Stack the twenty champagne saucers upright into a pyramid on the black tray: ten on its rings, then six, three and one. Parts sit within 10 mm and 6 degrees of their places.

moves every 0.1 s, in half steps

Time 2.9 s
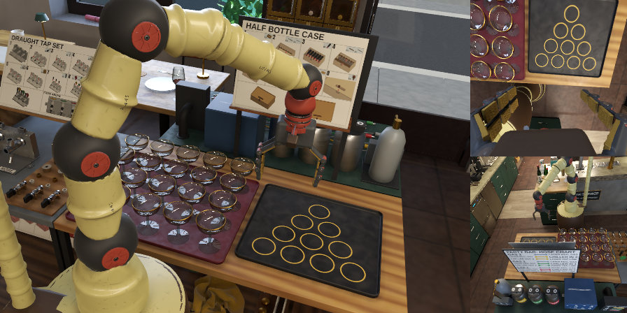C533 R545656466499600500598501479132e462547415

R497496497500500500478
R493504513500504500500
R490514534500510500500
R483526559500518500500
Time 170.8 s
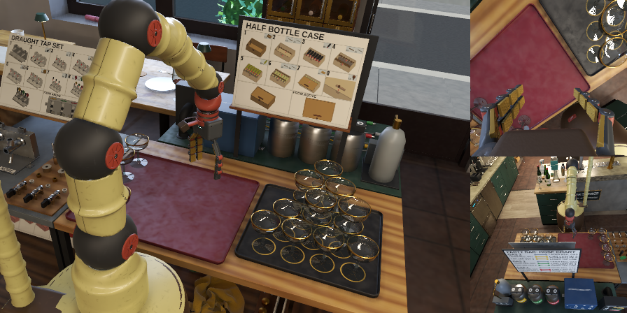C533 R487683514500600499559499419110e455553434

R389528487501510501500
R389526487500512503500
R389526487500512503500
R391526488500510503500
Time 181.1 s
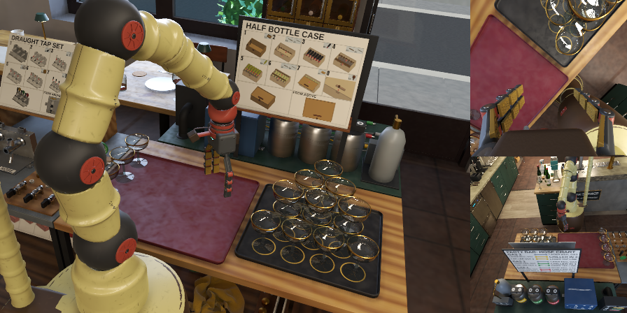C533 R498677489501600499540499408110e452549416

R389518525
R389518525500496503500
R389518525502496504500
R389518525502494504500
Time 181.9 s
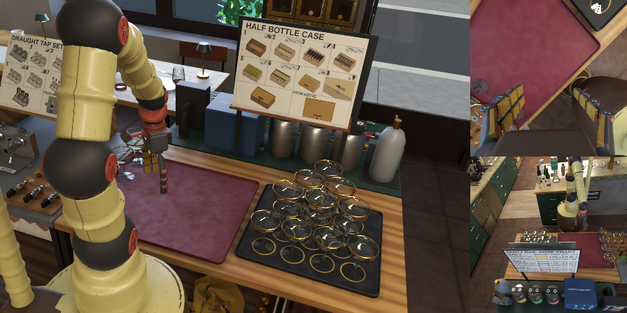C533 R451686500501600499546498411110e445550420

R389520528500496503500
R389520528502496504500
R390520526502496504500
R390520526503496503500
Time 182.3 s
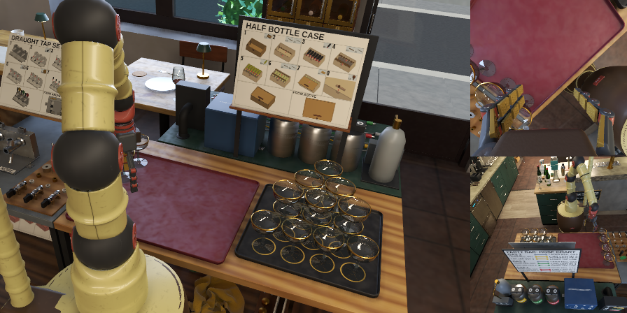C533 R427691505501600499549498413110e439552428

R392522528503496503500
R393524526502496504500
R399524526
R407524526500496503500
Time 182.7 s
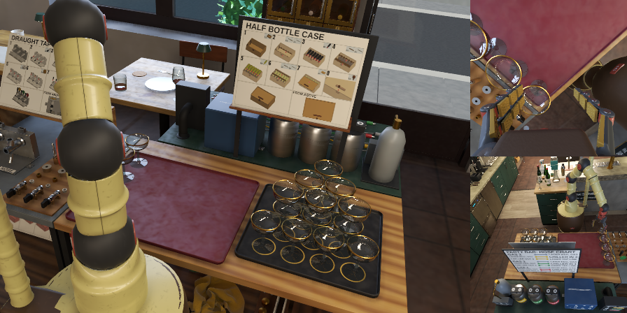C533 R405697511502600499551498414110e431556438

R429522521
R450518516
R476508508
R493500502
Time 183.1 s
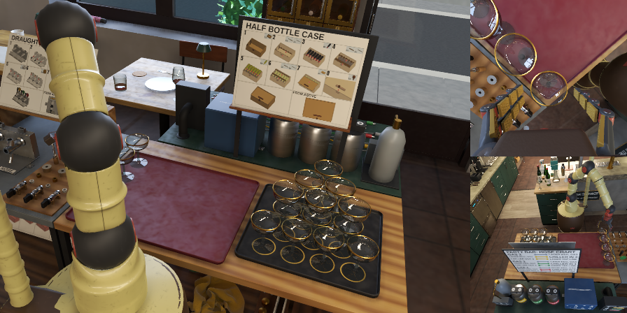C533 R393701515502600499552498415110e425560445

hold
hold
hold
hold
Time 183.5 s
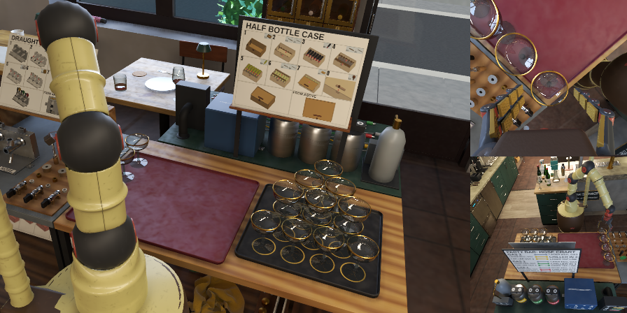C533 R393701515501600499552499415110e425560445

R504498498
hold
hold
hold
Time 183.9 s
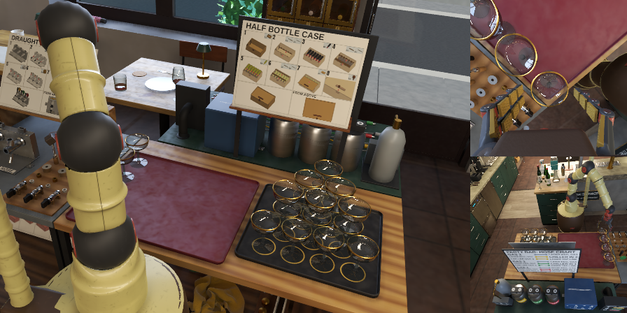C533 R394701515501600499552499415110e425560445

R504512496
R505524494500500500490
R505526494
R503516497501500501479
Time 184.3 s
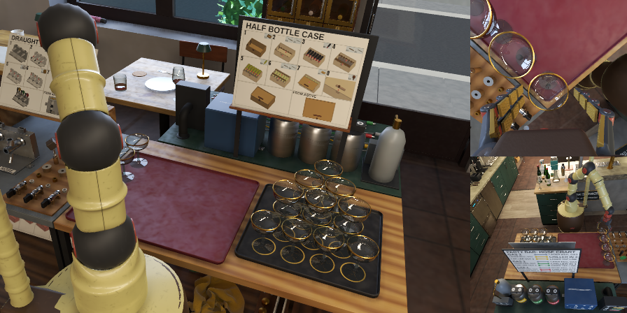C533 R394705514501600499552499415110e424561447

R503508497
R503502497
hold
hold
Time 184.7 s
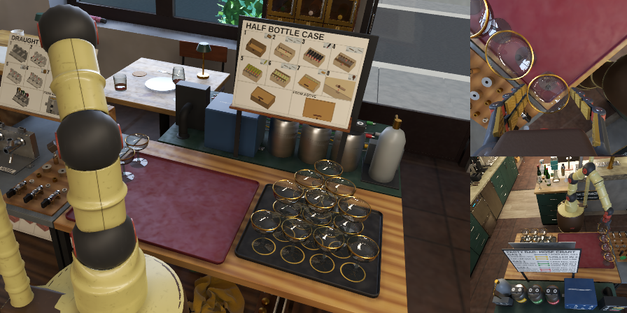C533 R394707514500600499552499415092e424562447

R500498497500500500492
hold
hold
R501498499500500500494
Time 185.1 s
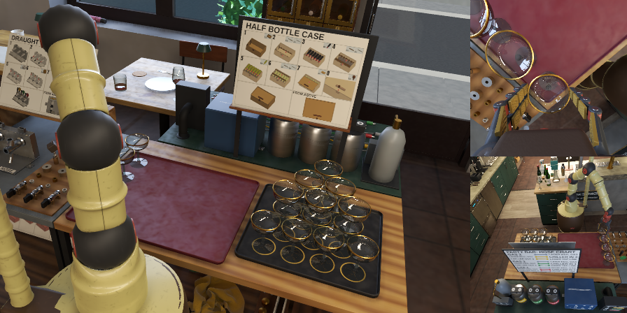C533 R394707514500600499552499415089e424562447

hold
hold
R511480485
R525462474500498500500
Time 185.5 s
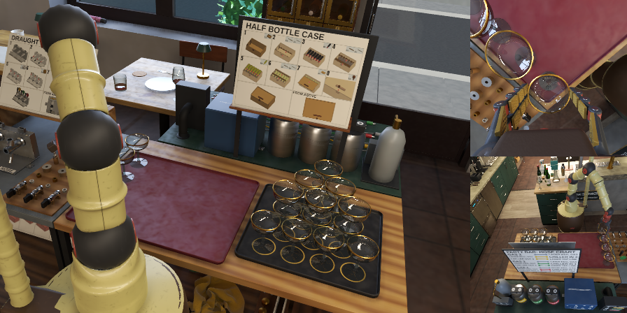C533 R395706514501600499552499415089e424561446

R546444466
R563438465
R580438471
R591442476
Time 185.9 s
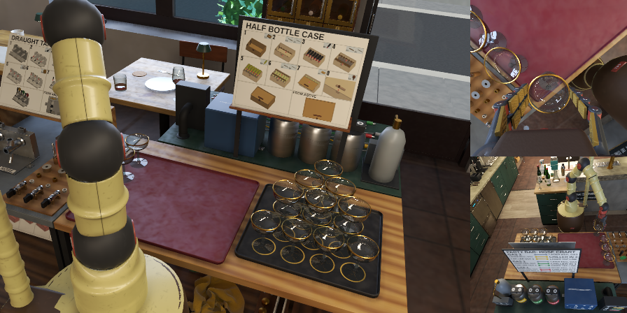C533 R407694507500600500553500415089e433554434

R600446478
R603446481
R606448481
R607450482500502497500
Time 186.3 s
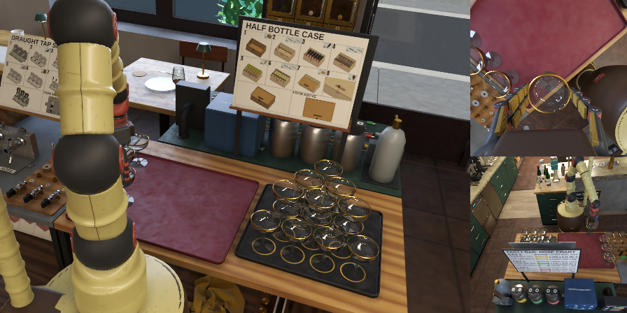C533 R428684503499600500553500415089e441550422

R607450482
R608450484
R610452482
R608452484
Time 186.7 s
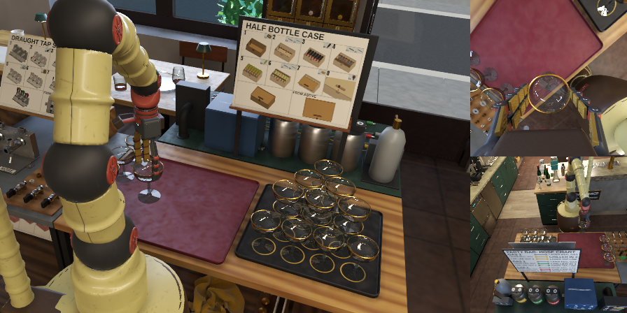C533 R447676501499600500552501415089e444548413

R608450484
R608450481
R608450481
R608450484
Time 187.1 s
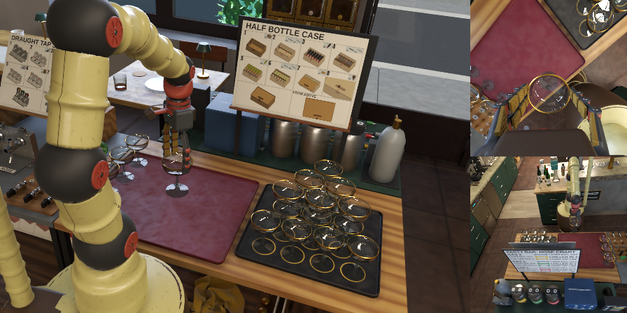C533 R470666498498600500552501415089e445547408

R608452484
R608452484
R608454481
R610452482
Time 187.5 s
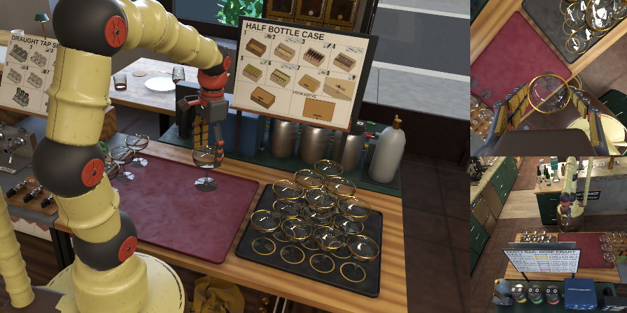C533 R495655494498600500552501415089e448546410

R610454482
R611458481
R611462481
R613464482
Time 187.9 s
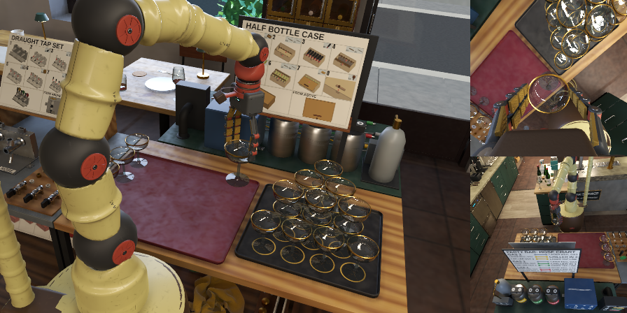C533 R517647491498600500552501415089e454546415

R613470482
R614476481
R614484481
R614490481
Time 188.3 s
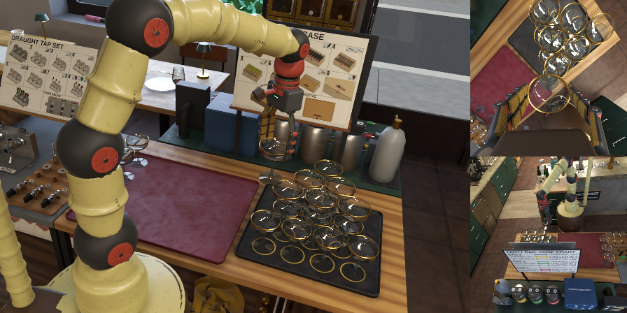C533 R541643488498600500552501415089e465548421

R615494482
R614498481
R611504481
R604506482
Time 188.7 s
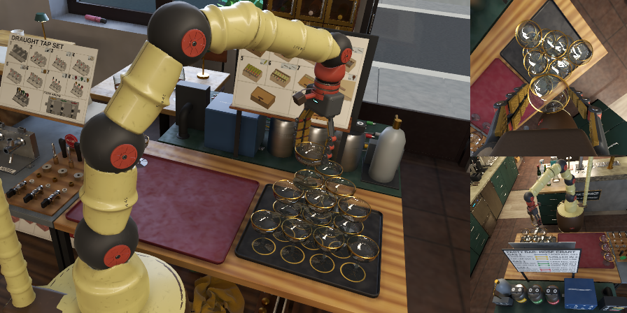C533 R563643485498600500552501415089e481553427

R597506484
R587506486
R570504486
R551504490
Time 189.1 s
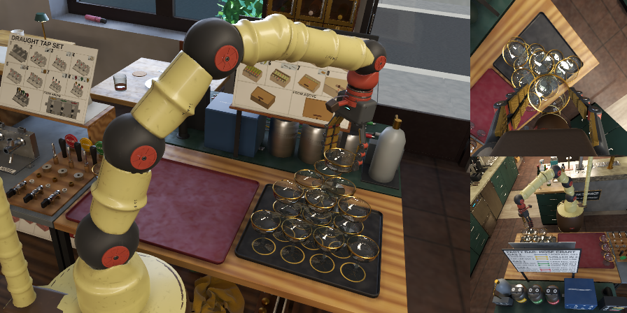C533 R585645482498600500552501415089e494560431

R525500494
hold
R499494499
hold
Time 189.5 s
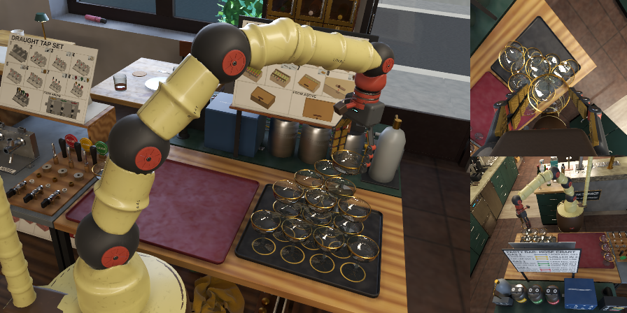C533 R588646482499600500552500415089e496561432

R499500499
R497508500
R497516500
R496518502
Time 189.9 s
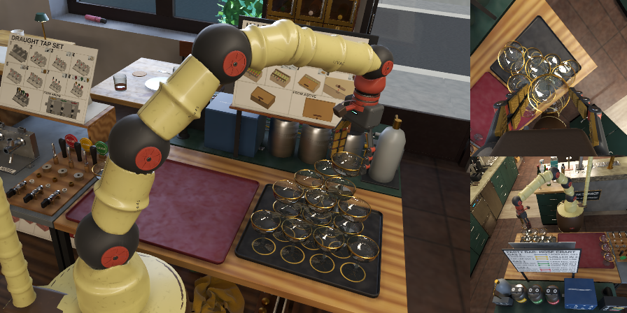C533 R588648482499600500552500415089e497562432

R496514502
R497508500
R497502497
hold
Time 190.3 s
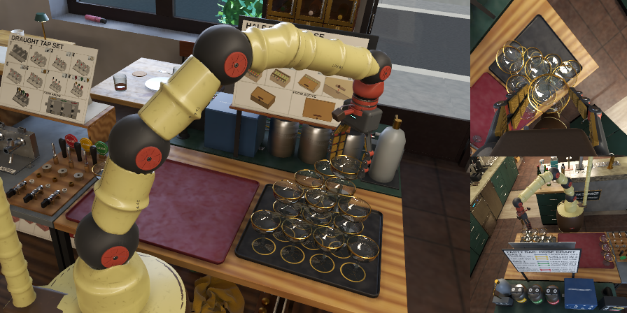C533 R588651482499600500552500415089e497562432

hold
hold
R499500499499500501514
R499500499500500500511
